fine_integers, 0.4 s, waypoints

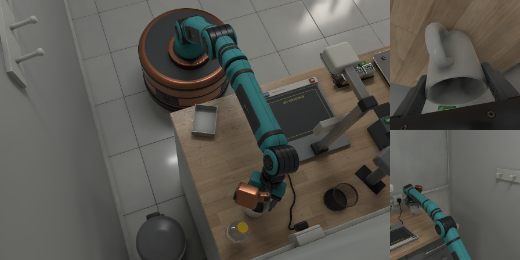R 1082 -105 74, 30 -28 -91, 67 74 0, 79. Camera 1198 -386 1208, -35 14 -92, 33 94 1
108215,-10536,7352,9860,25553,-2130,7858

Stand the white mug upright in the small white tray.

107723,-10606,9262,9882,25609,-2099,6535
